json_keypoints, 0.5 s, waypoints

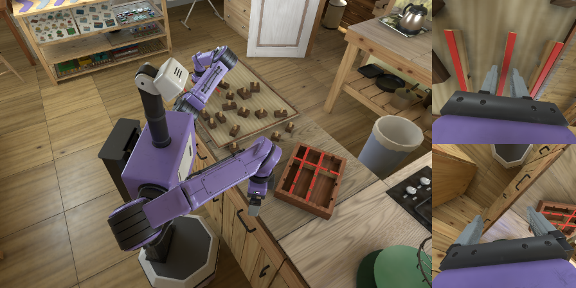R 392 -160 337, 0 0 -100, 0 100 0, 94. L 39 693 52, 0 0 -100, -78 -62 0, 30. Base. Camera 347 -594 1067, -11 65 -75, 99 16 0
{"right": {"points": [391.6, -160.1, 457.3, 391.7, -217.1, 337.3, 391.6, -103.1, 337.3]}, "left": {"points": [39.4, 692.8, 172.2, 19.6, 677.3, 52.3, 58.8, 708.3, 52.2]}, "base": [0.0, 0.0, 0.000]}

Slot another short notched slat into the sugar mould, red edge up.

{"right": {"points": [391.7, -160.3, 457.2, 391.8, -217.2, 337.2, 391.7, -103.2, 337.3]}, "left": {"points": [40.0, 691.4, 156.2, 20.2, 676.0, 36.3, 59.4, 707.0, 36.2]}}
